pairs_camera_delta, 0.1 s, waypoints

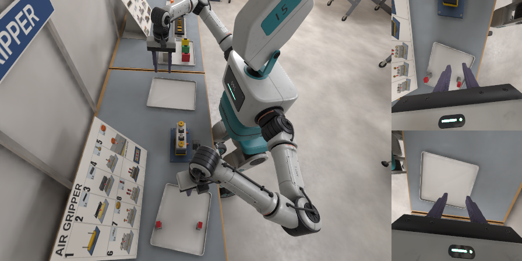R -171 -317 974, -10 55 83, -99 -1 -12, 58. L -5 218 681, -10 55 83, 95 -20 25, 35. Base. Camera 1676, 10 -55 -83

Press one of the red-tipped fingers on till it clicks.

R: position x=+0 y=+0 z=+0 | L: position x=+13 y=+53 z=-20 rotation rx=+3.1 ry=-19.1 rz=-28.9
